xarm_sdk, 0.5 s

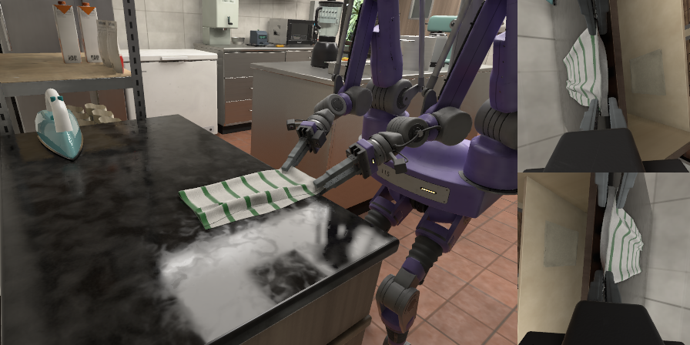R 406 -113 808, 84 26 -48, 50 -1 86, 3. L 407 5 809, 84 -26 -48, -50 1 -87, 15. Camera 918 451 1140, -55 -73 -42, -81 58 4
right.set_servo_cartesian([405.8, -112.6, 808.0, 119.2, -7.8, 102.9])
right.set_gripper_position(33)
left.set_servo_cartesian([406.8, 5.0, 809.5, -119.1, -7.1, -103.2])
left.set_gripper_position(158)

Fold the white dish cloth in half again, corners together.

right.set_servo_cartesian([405.8, -112.6, 807.8, 119.3, -7.8, 102.9])
right.set_gripper_position(42)
left.set_servo_cartesian([403.2, 5.8, 813.8, -119.1, -7.1, -103.2])
